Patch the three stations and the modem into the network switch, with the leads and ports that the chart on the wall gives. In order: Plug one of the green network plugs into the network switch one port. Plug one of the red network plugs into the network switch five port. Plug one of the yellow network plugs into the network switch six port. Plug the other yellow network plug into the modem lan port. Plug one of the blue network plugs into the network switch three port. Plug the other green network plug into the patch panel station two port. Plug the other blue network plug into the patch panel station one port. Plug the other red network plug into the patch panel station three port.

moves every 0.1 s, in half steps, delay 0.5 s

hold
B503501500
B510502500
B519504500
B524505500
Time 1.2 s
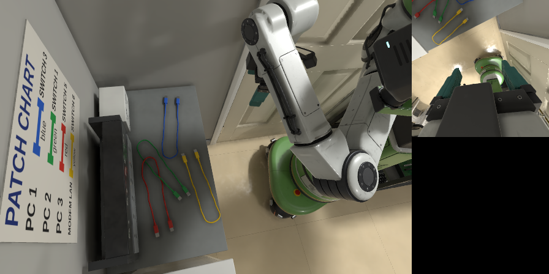C565 R549634347500600500503500600094e584611281

B524505500
B521505500
B513503500
hold
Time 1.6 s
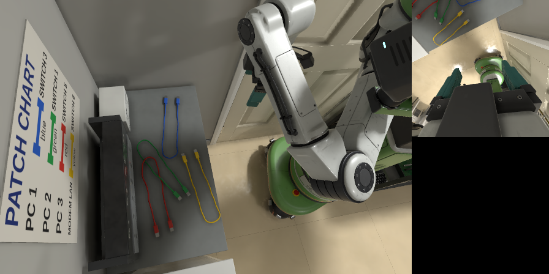C565 R546634347500600500503500600094e582611281

hold
hold
hold
hold
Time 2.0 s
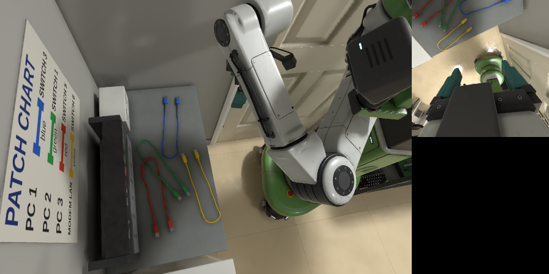C565 R536634345500600500503500600094e571611279

hold
hold
R493514492501488503460
R482532483499474506460e525506486
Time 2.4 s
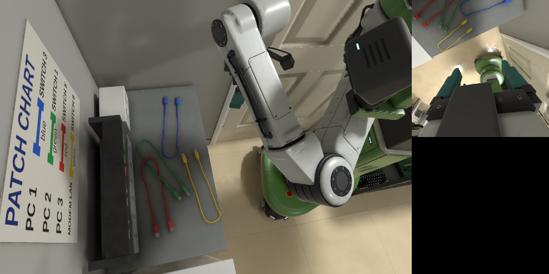C565 R536634345500600500503500600094e571611279

R473550474498460508460e535502480
R468558467499450511500e540502481
R464562461498446512460e539508482
R464562458496446512460e533500486
R465566456494446511460e526498489
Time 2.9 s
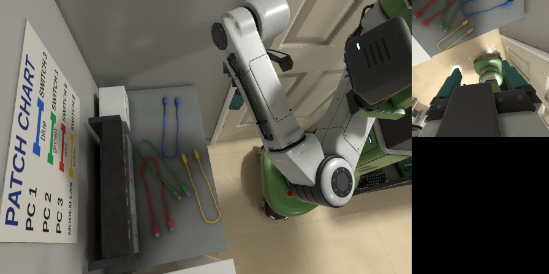C565 R534637343498600500494500600094e573612278

R466566457494446511466e517502493
R468564458493446510500e509502496
R469564456491446509500e502512501
R470564459491446509500e494526506
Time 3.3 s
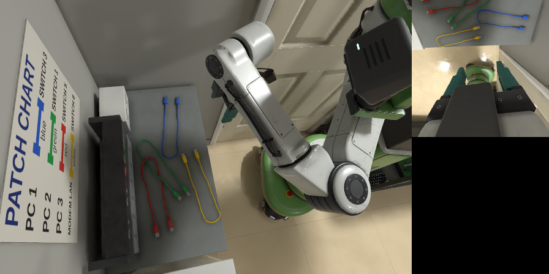C565 R528649336492600496462500593068e579613275

R472568463491446509500e490536510
R471566464489446508500
R472564463488448505500
R471566462489448503500
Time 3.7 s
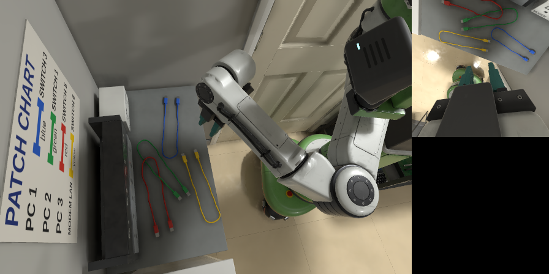C565 R521663327488599487429501570032e583613274

R472566460487446502500
R471564462487446502500e467532528
R472562463488446501500e464530529
R473562461488446501500e462532532
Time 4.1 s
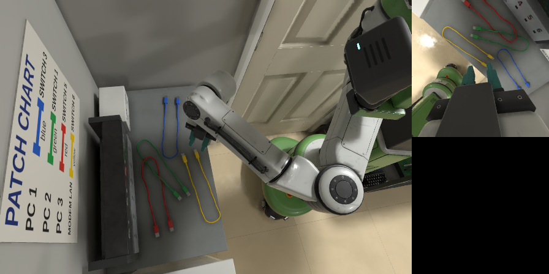C565 R514679318491596474405500533029e579621277

R472564463488446498500e461534538
R472564463488446498500e459532544
R474564464488448496500e456530549
R474564464489448494500e451528553
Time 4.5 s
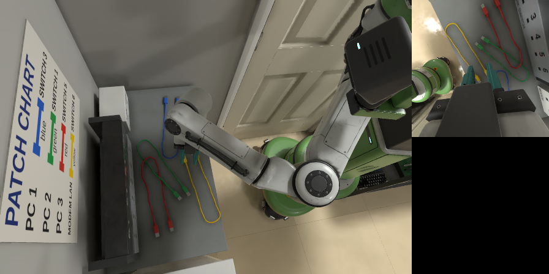C565 R508691310501594466400500498029e575627281

R475562466489448494500e446522559
R480554474491456495500
R484536480495468497500
R492520489498484499500
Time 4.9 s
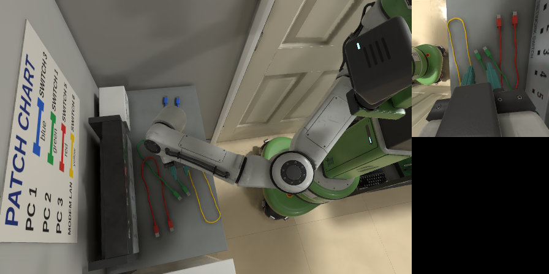C565 R502707301520590461411501455029e564636292

R497506496
R498500499499500502500
hold
R500498500
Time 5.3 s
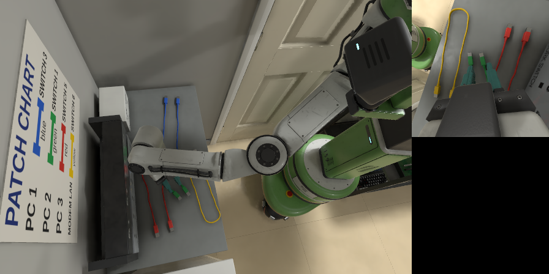C565 R497718295536586465430500428029e553640304

R504508497
R510526490500502500500
R512538486
R510534490
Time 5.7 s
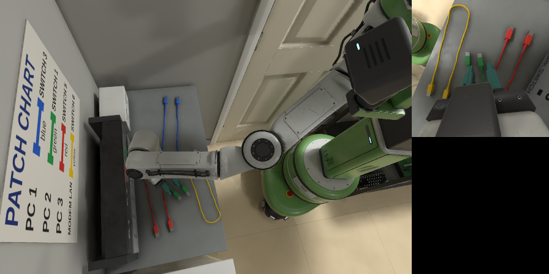C565 R497719295537586466432500427029e553640305

R507526495
R506516497
R504508497500502500470
hold
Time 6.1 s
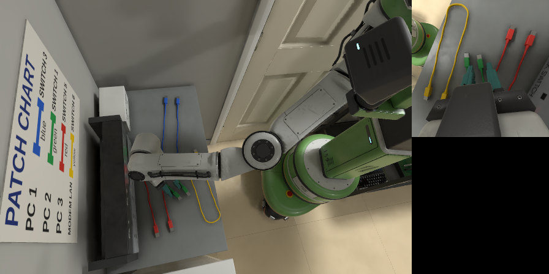C565 R499724293537586465431500427029e554642305

hold
hold
hold
hold
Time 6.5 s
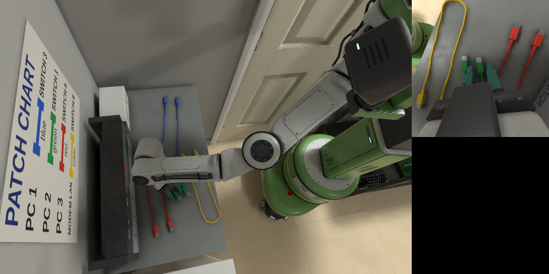C565 R500728292536586465431500428029e554644306

R499492502
R497478501500502500500
R494468494500512500500
R491468484500528500500
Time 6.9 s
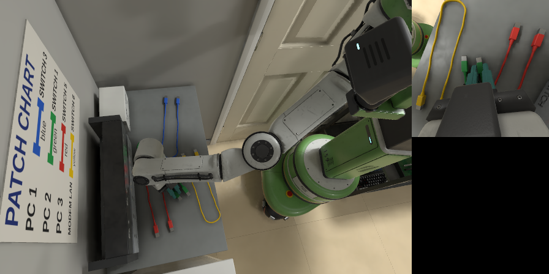C565 R500728292536586465431500428013e554644306

R489478474500542500500e517480468
R487488468498550499500
R487492466498554499500
R485494465500558500500
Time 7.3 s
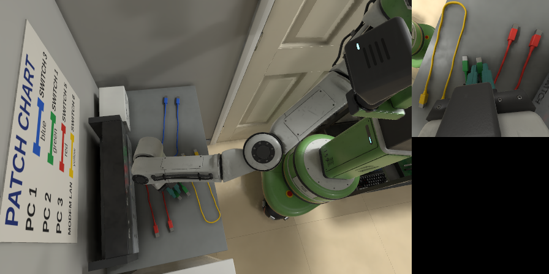C565 R499725292536586464429500429012e555643305

R484494462500558500500
R484494462498558499500e533480463
R485496465498556499500e533478463
R486494467500556500500e538482463
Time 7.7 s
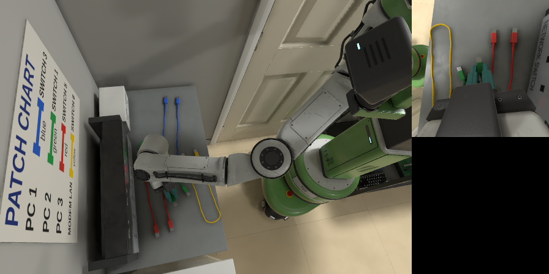C565 R496721285521586453409500459012e559639297

R486494467500556500500e542484464
R486492467499558502500e543482466
R486494467499558502500e544482469
R485494469499558502500e542484473
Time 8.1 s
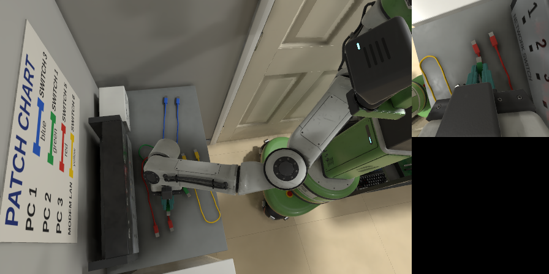C565 R493720278503585448400500496012e565637291

R486494472499556502500e539486473
R486494475499556502500e537486477
R487492473500558500500
R487492473500558500500
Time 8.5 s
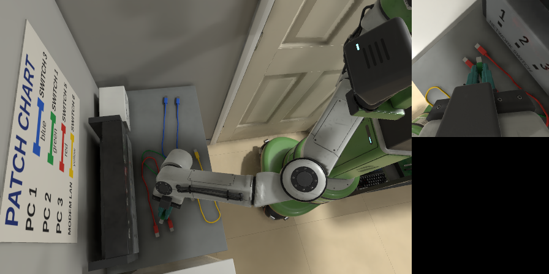C565 R490719271481585451407500537012e573633284

R489496474502556501500
R490496476501552503500e517498493
R489496478499546502500e512508499
R482498479499538502500e503526506
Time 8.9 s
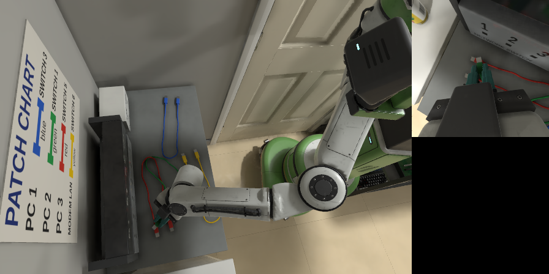C565 R487718265460585465434500575012e583629278

R478506482499530502500e494538515
R475506487499520502500
R480508494
R489506499
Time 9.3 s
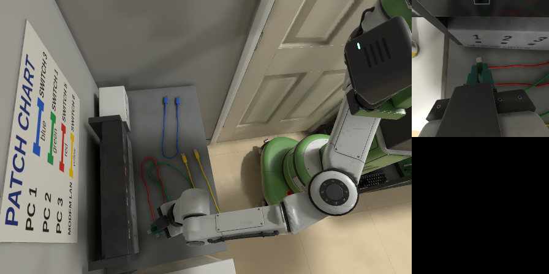C565 R484717260450584482466500594012e587629276

hold
hold
hold
hold
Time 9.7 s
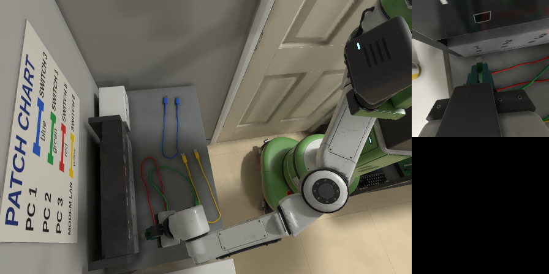C565 R479718257447584490481500598012e584635280

hold
hold
hold
R500500500
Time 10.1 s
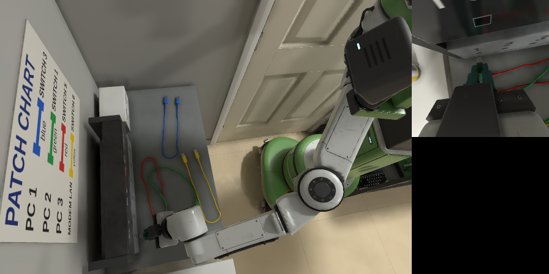C565 R479718257447584490481500598012e584636280

hold
hold
hold
hold
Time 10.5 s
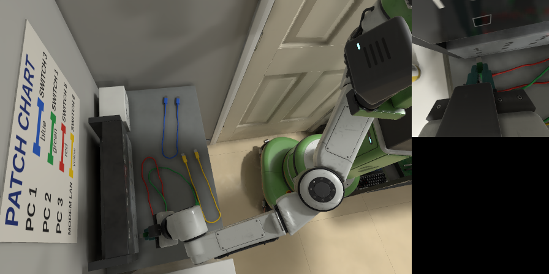C565 R479718257447584490481500598012e584636280

R497498501500502500500
R493498501499502502500
R492500502
R491500500
R488498498
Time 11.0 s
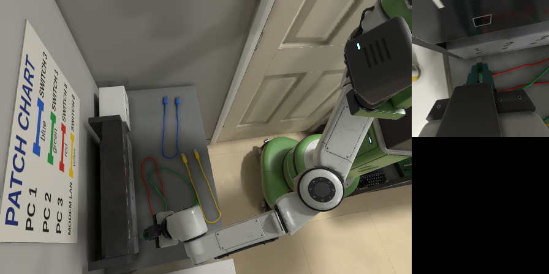C565 R479719257447584490481500598012e584636280

R485498499
R482500500
R481500497
R481498497
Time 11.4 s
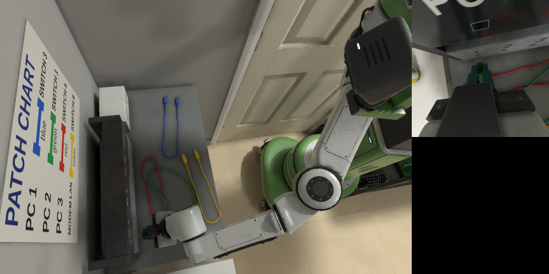C565 R477719257446584490481500598012e583636281

R483498498
R493498501
R504498502
R505498503
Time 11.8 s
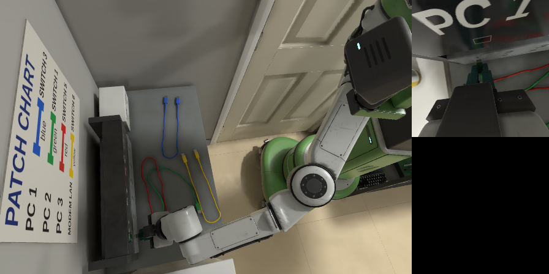C565 R475718256446584490481500598012e580637282

hold
hold
R504498502503502499514
R504498502503502499512
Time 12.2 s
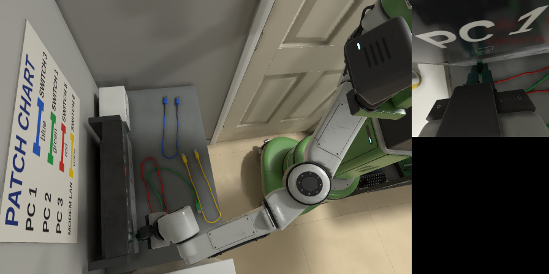C565 R473718256446584490481500598012e578637283

hold
R504498502500500500500
hold
hold
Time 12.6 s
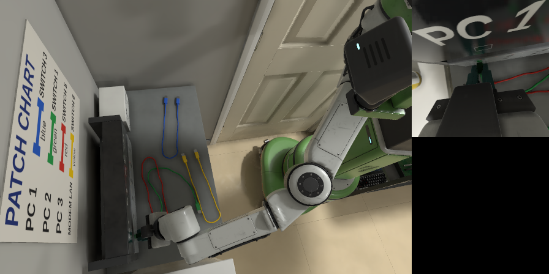C565 R473718256446584490481500598012e578638283

R502496501
R508484502
R516470504500498500500
R520468506500486500500e519450469
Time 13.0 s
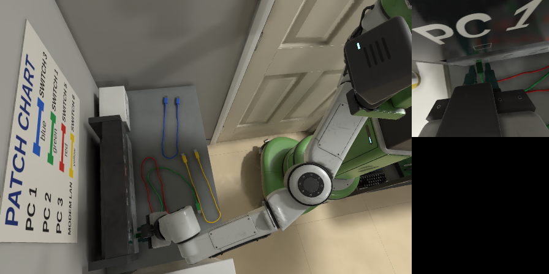C565 R474718256446584490481500598024e579638283

R523476508501472498503e510442473
R522490510501460498500e501458485
R519500510501450498500e490474497
R518506509501444498500
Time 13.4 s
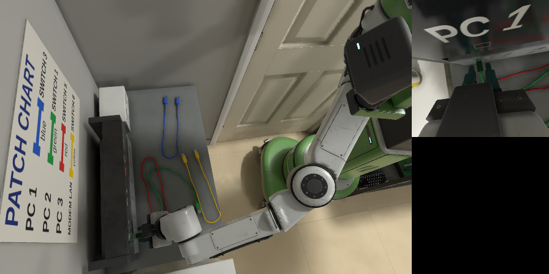C565 R475715257446584490481500598024e581635281

R520506509501442498495
R522506510501442498500
R521506511501442498500e467498514
R520508513503442499505e463502519
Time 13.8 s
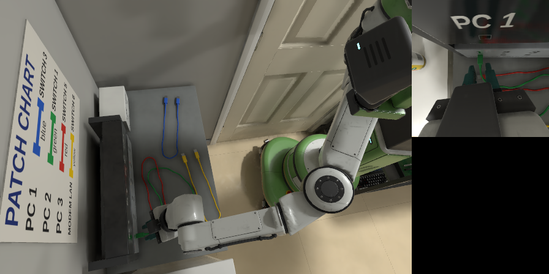C565 R480713259451584476456500590027e582626277

R522508514503440499500
R522506514503440499500
R521508516501442498500
R522508514501442498500
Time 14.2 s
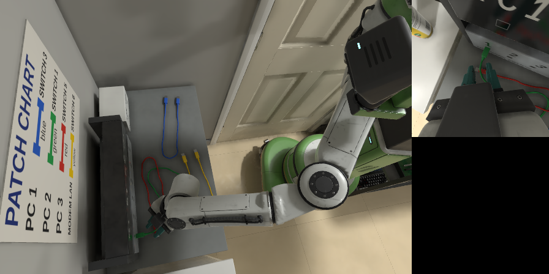C565 R484714260466585459423500564027e577624279

R524508515503442499500e463512528
R525508518503442499500e464510529
R521508520503444499500e466514529
R517506518501452498500
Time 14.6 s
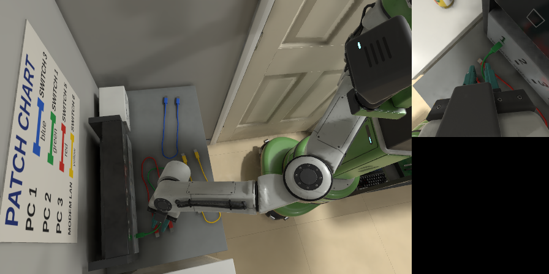C565 R489716263486585450403499526022e570627284

R514504512500462500500
R510502507500478500500
R504500505500492500500
R500498500
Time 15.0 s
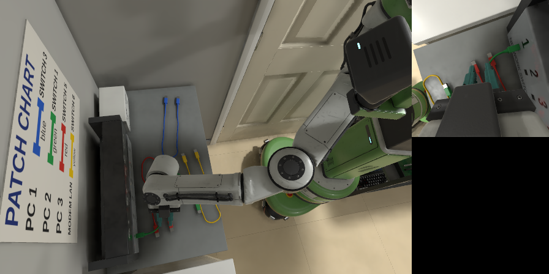C565 R493717266506586450401500489022e564629288

R499498497500500500500
hold
hold
R510508476500514500503
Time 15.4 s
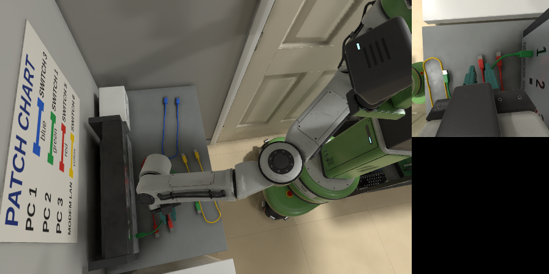C565 R495718269517586453406500466022e560632293

R517518455500526500500
R515532458500522500500
R504542484500512500500
R500538504
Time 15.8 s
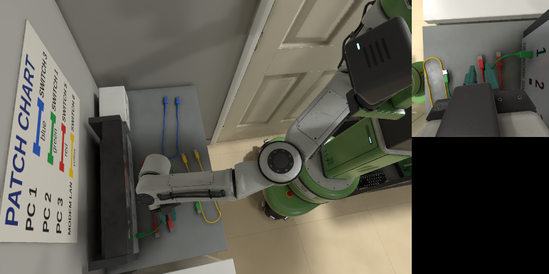C565 R495718268517586453406500466022e560631293

R497526519
R495512522e491502509
R496506520500502500474e493498505
R498500512
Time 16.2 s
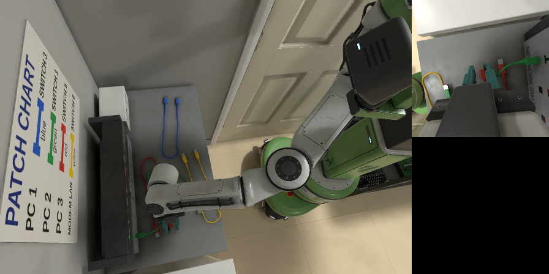C565 R498725262511586451402500479025e564634290

R500500504
hold
hold
hold
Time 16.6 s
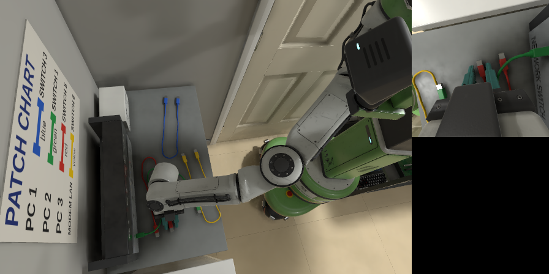C565 R497728265510586451402500480025e563636292

R500498500
R500484504
R496468512500506500500
R489460526500520500500
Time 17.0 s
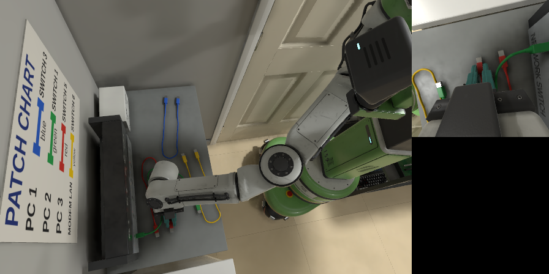C565 R497728266510586451402500480012e563636293

R478462541500536500500
R472466553500548500500e510470478
R467468557500556500500e508468481
R468474560500558500500e508472486
R470480561500558500500e507478488
